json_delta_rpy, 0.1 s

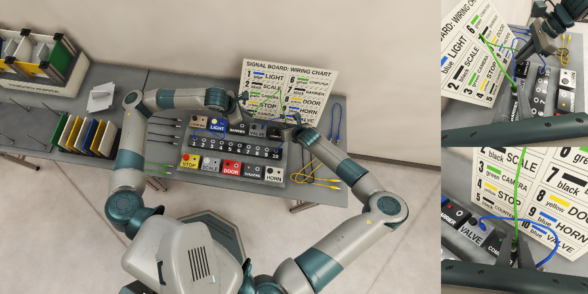R 742 -59 83, 44 44 -79, 71 -71 0, 12. L 640 82 204, 40 -41 -82, -71 -70 0, 13. Base. Camera 150 -53 1157, 30 17 -94, 49 -87 0

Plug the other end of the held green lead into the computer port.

{"right": {"position": {"x": 0.3, "y": 0.5, "z": -2.2}, "grip": 0.00}, "left": {"grip": 0.00}}
